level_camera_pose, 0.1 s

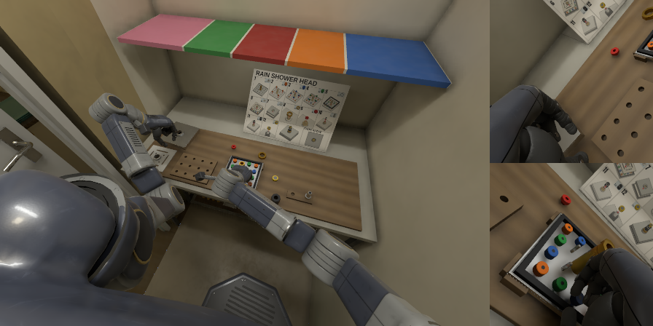R -25 653 389, 7 100 2, 23 -3 97, 7, tips 18 32 106, 18 62 108, 6 44 73, -10 40 66, -21 39 60. L -294 530 512, 1 100 0, -61 0 -79, 13, tips 16 -27 124, 15 -67 126, 6 -43 74, -10 -40 66, -21 -39 60. Camera 689, 0 80 61, 100 0 0
R494663347507600502523497597007t500500500i500500500m500500500r500500500l500500500 L427633378501600500439500421013t500500500i500500500m500500500r500500500l500500500

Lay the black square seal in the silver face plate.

R494662347506600502524497597007i500501500m500499501
